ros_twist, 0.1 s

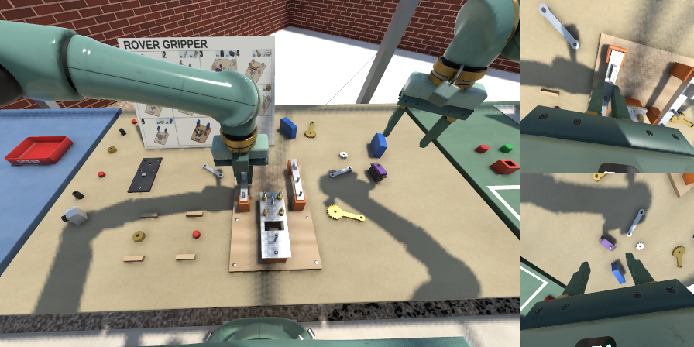R 504 -338 154, 0 0 -100, 50 87 0, 65. L 463 31 61, 0 0 -100, 1 -100 0, 15. Base. Camera 183 -2 430, 62 -1 -78, -2 -100 0

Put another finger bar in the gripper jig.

right_twist: {linear: {x: 0.000, y: 0.000, z: 0.000}, angular: {x: 0.00, y: 0.00, z: 0.00}}
right_gripper: {position: 0.065}
left_twist: {linear: {x: 0.000, y: 0.000, z: 0.000}, angular: {x: 0.00, y: 0.00, z: 0.00}}
left_gripper: {position: 0.006}
cmd_vel: {linear: {x: 0.000, y: 0.000}, angular: {z: 0.00}}
